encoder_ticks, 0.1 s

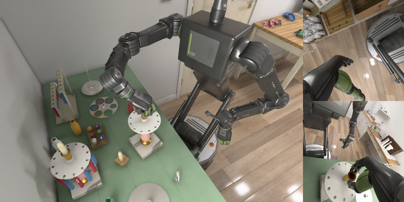R joints 89 7 -80 49 120 -96 -84, 506 13 1027, -1 -1 -100, -66 75 0, 25, tips 15 26 124, 23 68 125, 7 65 125, -10 40 64, -21 39 58. L joints -32 31 -14 126 15 -103 33, 85 269 698, -78 7 -62, -62 -19 76, 96, tips 15 12 123, 21 -106 124, 4 -106 125, -13 -107 122, -28 -104 102. Torso joints 429. Base. Camera 830 400 1630, -48 -49 -73, -71 70 -1
3065,2123,1143,2611,3410,960,1090,25,15,26,124,23,68,125,7,65,125,-10,40,64,-21,39,58,1680,2404,1893,3478,2224,882,2426,96,15,12,123,21,-106,124,4,-106,125,-13,-107,122,-28,-104,102,429,0,0,2048

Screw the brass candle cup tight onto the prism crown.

3059,2157,1148,2670,3403,1012,1171,11,15,32,123,23,64,124,6,62,124,-10,40,61,-20,39,55,1680,2403,1893,3479,2223,882,2426,96,15,12,123,21,-106,124,4,-106,125,-13,-107,122,-28,-104,102,429,0,0,2048
